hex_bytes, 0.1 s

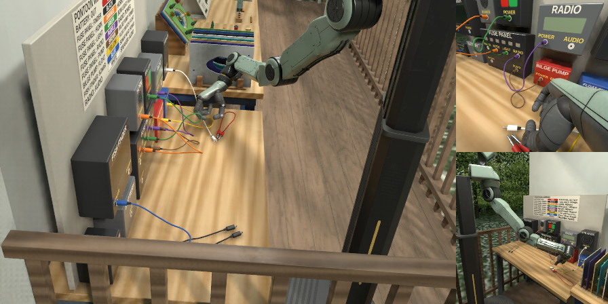R -20 900 1617, 9 87 -48, -99 1 -17, 11, tips 22 35 129, 23 78 131, 8 52 89, -14 48 79. Base. Camera 964, 3 54 84, 100 -6 0

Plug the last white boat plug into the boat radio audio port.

7F87F6852821801791E70800800800800800800800800800800800800800800800
